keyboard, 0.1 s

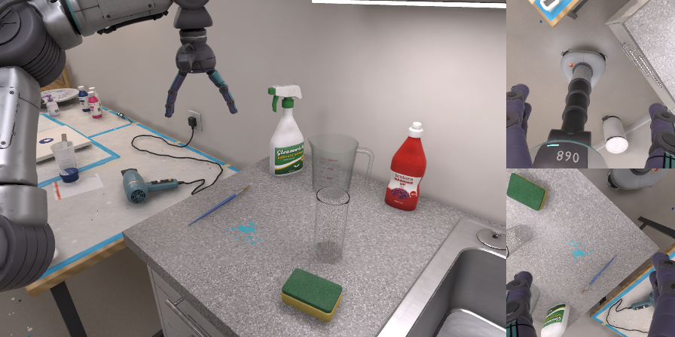R -86 176 514, 0 100 0, -100 0 -2, 83, tips 0 -50 96, 8 49 97, -8 49 97. L -425 173 579, 0 100 0, 100 0 2, 83, tips 0 50 96, 8 -49 97, -8 -49 97. Camera 525, -1 48 87, 100 3 0

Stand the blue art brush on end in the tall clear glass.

R> f9 L> f9
